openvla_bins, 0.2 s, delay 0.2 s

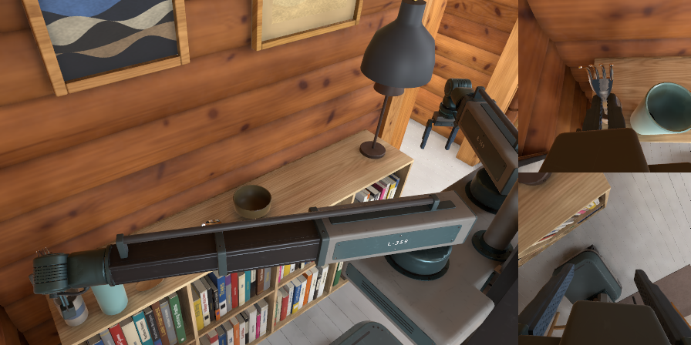R 656 -99 1447, -2 76 65, 100 5 -2, 80. L -481 237 910, -45 23 86, 76 -40 51, 6. Camera 1893, 2 -76 -64

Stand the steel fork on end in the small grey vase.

128 128 128 128 128 128 255 127 128 129 128 128 128 0
